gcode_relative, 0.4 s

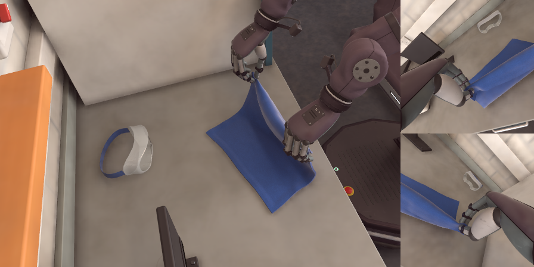R 616 47 148, -4 -1 -100, 99 12 -4, 0, tips 18 33 140, 23 47 142, 9 46 142, -13 43 136, -27 45 121. L 575 317 139, -4 -1 -100, -99 -12 4, 0, tips 18 -41 137, 16 -56 141, 3 -48 139, -12 -46 136, -27 -48 121. Camera 821 816 865, -2 -65 -76, -97 20 -14

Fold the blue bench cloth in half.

T1 G91 G1 X28.2 Y12.5 Z-9.1 A-0.2 B2.7 C2.7 S0.0
T2 G91 G1 X10.5 Y8.9 Z-16.3 A-0.2 B2.8 C2.7 S0.0
